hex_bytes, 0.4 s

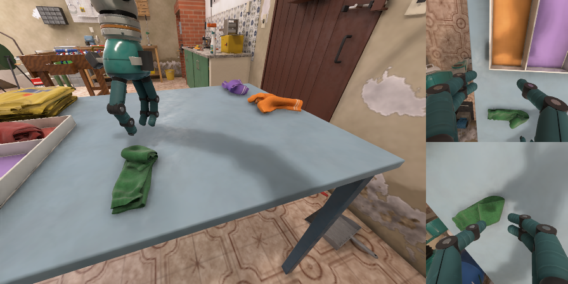R -156 150 291, -3 99 -14, 17 14 97, 37, tips 0 -27 145, 12 26 147, -12 26 147. L -345 117 107, 0 100 0, -29 0 96, 69, tips 0 44 145, 12 -43 147, -12 -43 147. Base. Head -17 34. Camera 235, 0 57 82, 100 0 0

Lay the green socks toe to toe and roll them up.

80D81F80581980F82BB50800800800800800800800800800800800800800800800724800800800800800800800800800800800800800800
